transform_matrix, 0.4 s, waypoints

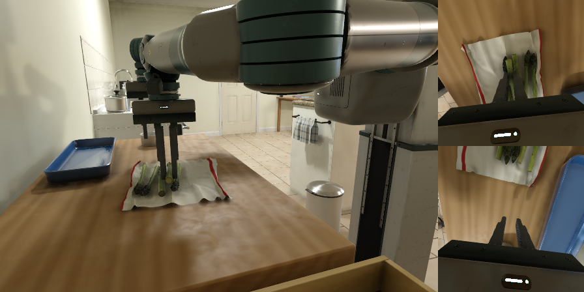R 670 -105 71, 0 -1 -100, 98 19 0, 28. L 596 171 33, 0 1 -100, 100 6 0, 13. Base. Camera 539 742 235, -10 -96 -24, -99 11 -2
right matrix: -0.193 0.981 0.000 0.670 0.981 0.193 -0.008 -0.105 -0.008 -0.001 -1.000 0.071; gripper: 0.028
left matrix: -0.061 0.998 -0.005 0.596 0.998 0.061 0.007 0.171 0.008 -0.004 -1.000 0.033; gripper: 0.013
base: 0.000 0.000 0.000

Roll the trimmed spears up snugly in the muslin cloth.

right matrix: -0.188 0.982 0.000 0.670 0.982 0.188 -0.006 -0.105 -0.006 -0.002 -1.000 0.071
left matrix: -0.057 0.998 -0.005 0.596 0.998 0.057 0.007 0.171 0.007 -0.005 -1.000 0.029; gripper: 0.011
